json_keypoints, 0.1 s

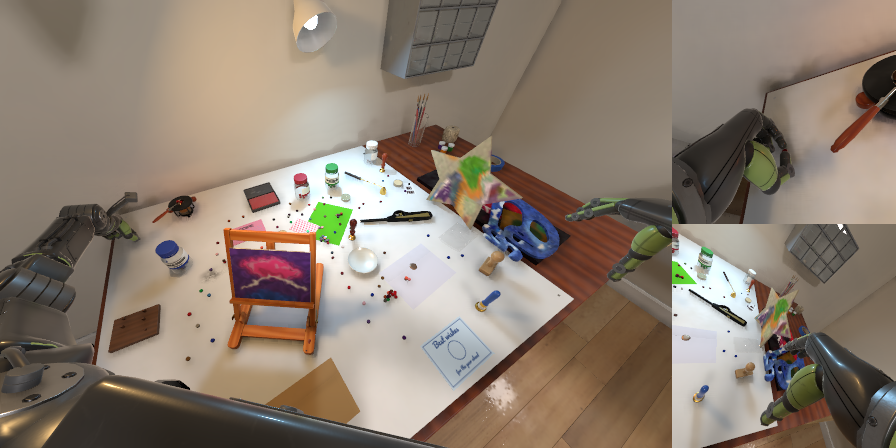R 421 -404 268, 17 2 -98, 97 18 18, 96, tips 15 -12 123, 21 106 124, 4 106 125, -13 107 122, -28 104 102. L 446 755 4, 11 -6 -99, -47 -88 0, 0, tips 18 -34 106, 19 -54 108, 7 -44 68, -10 -41 61, -22 -40 55. Base. Head 10 48. Camera 99 15 592, 66 11 -74, 17 -98 0
{"right": {"points": [399.8, -406.5, 385.9, 364.7, -414.6, 257.6, 476.9, -393.4, 278.0], "thumb": [15.0, -12.0, 123.1], "index": [21.1, 105.7, 124.2], "middle": [3.9, 106.2, 125.3], "ring": [-12.5, 106.7, 121.6], "little": [-28.2, 104.4, 102.2]}, "left": {"points": [433.3, 762.7, 123.5, 441.4, 746.5, 4.5, 450.8, 764.1, 4.4], "thumb": [17.7, -34.2, 106.0], "index": [18.8, -53.7, 108.1], "middle": [6.6, -43.6, 68.5], "ring": [-9.6, -41.1, 60.6], "little": [-21.7, -40.5, 55.0]}, "base": [0.0, 0.0, 0.000], "head": [0.173, 0.837]}

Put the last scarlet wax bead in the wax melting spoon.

{"right": {"points": [399.9, -406.5, 385.9, 364.7, -414.6, 257.6, 476.9, -393.4, 277.9], "thumb": [14.9, -11.9, 123.1], "ring": [-12.6, 106.7, 121.6]}, "left": {"points": [432.9, 763.2, 140.7, 441.0, 746.9, 21.7, 450.5, 764.8, 21.6], "thumb": [17.6, -35.7, 105.0], "index": [19.2, -51.6, 106.5], "middle": [6.6, -43.6, 68.1], "ring": [-9.7, -41.2, 60.4], "little": [-21.0, -39.9, 55.3]}, "base": [-0.1, -0.2, 0.000], "head": [0.172, 0.837]}
